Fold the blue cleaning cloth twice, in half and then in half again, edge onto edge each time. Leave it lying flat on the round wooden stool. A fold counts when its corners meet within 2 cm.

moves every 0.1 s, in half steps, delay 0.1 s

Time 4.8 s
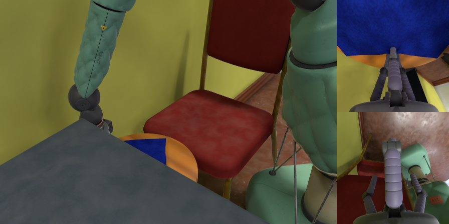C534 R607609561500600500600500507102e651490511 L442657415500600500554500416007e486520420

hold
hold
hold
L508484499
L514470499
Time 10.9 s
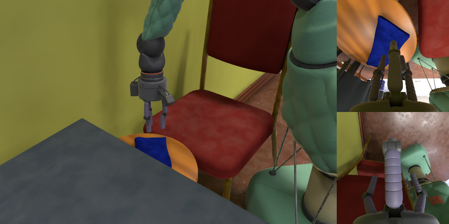C534 R607609561500600500600500507102e651490511 L479639441496598482545518587039e525505436

L487506534498422509500
L491502519500454506500
L498500509500478503500
hold
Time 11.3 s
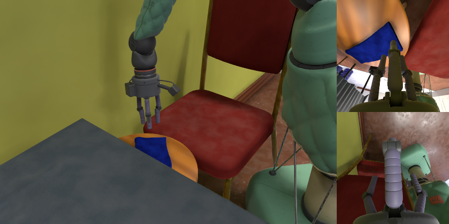C534 R607609561500600500600500507102e651490511 L476641448501598479497521598039e522510439

hold
hold
L493528499
L487560499
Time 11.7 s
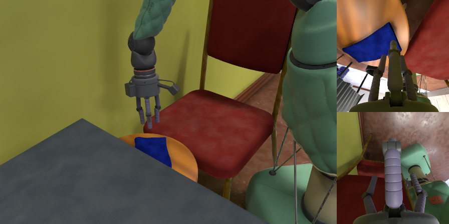C534 R607609561500600500600500507102e651490511 L476641448501598479494521598039e522510439

L487578499
L494570500
L500550500
L501534498502500501492
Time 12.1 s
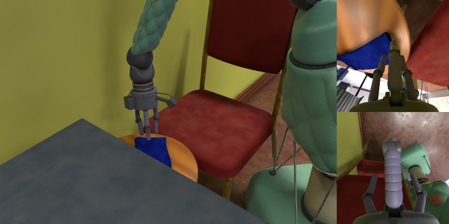C534 R607609561500600500600500507102e651490511 L474653448502598479494521598039e517519441

L501518498
L500506497502500501484
L501500496
L502500494500500500490
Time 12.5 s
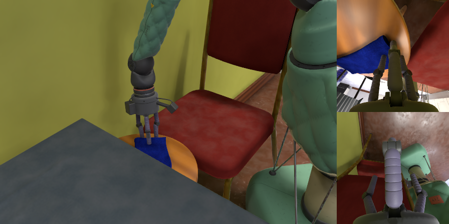C534 R607609561500600500600500507102e651490511 L474656448501598479494521598039e516522441

L501500493500500500490
L502500494500500500490
L502500494500500500490
L502500494500500500490
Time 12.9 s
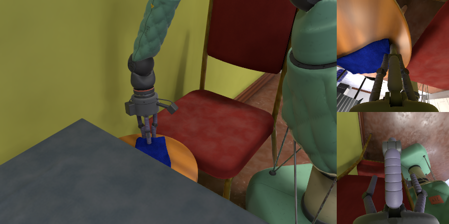C534 R607609561500600500600500507102e651490511 L474656447501598479494521598020e516522441

L501498496500500500492
L501500496500500500493
L501500496500500500493
L501500498500500500495
